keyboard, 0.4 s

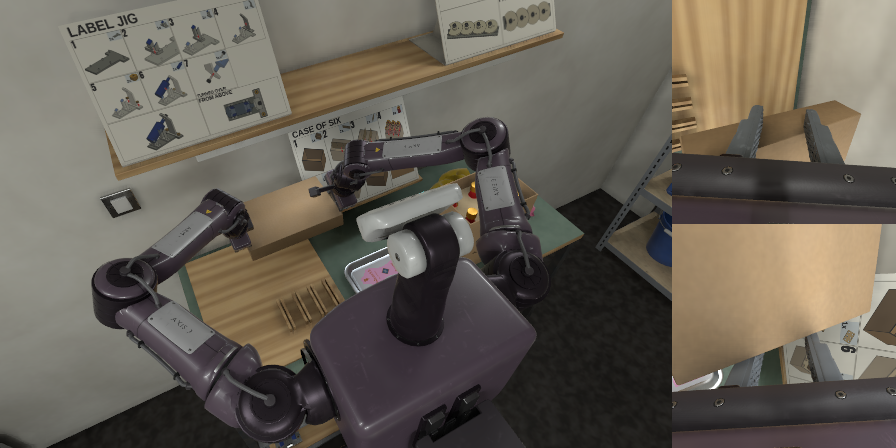R -43 894 898, -24 85 47, -38 -53 76, 40. L -312 895 765, -19 85 49, -38 -53 76, 40. Base. Camera 1214, -3 75 67, 100 4 0

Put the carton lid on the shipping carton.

B -3 -10 0.0
